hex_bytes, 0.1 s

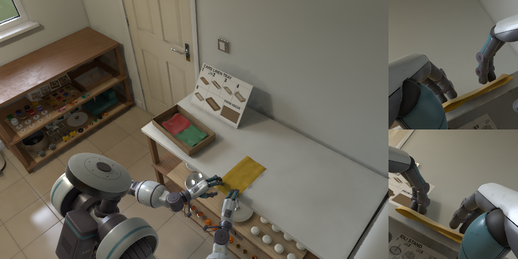R 120 1509 964, 29 52 80, 25 -85 46, 59, tips 22 18 154, 30 97 155, 6 97 154. L 45 1511 1035, 79 52 34, -44 85 -28, 59, tips 21 -18 153, 30 -97 155, 6 -98 155. Base. Camera 2293, -4 71 71, 100 6 0

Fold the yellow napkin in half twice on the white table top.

7FD81680C7E68017F986E8007F380080080E80080180C80F8017E67FE81A7F980E86C8008008008007F38008007E8801800800800
